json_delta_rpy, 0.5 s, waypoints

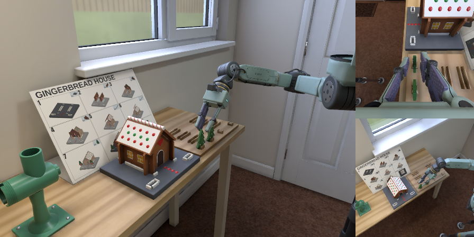R 616 192 95, -4 70 -71, 100 6 0, 26. Base. Camera 154 910 475, 59 -72 -38, -77 -63 0

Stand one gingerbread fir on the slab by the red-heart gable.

{"arm": {"position": {"x": 0.0, "y": 9.4, "z": -23.9}, "rotation": {"roll": 0.0, "pitch": -0.1, "yaw": 0.0}}}
